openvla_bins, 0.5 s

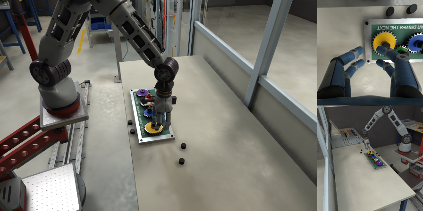R 6 77 903, -9 81 59, -21 -59 78, 29, tips 19 -23 147, 18 22 146, -18 23 146, -18 -23 147. Base. Camera 1548, 0 -80 -60

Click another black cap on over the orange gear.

169 184 72 126 121 138 59 128 128 128 128 128 128 128 128 128 128 128 128 128 128 128
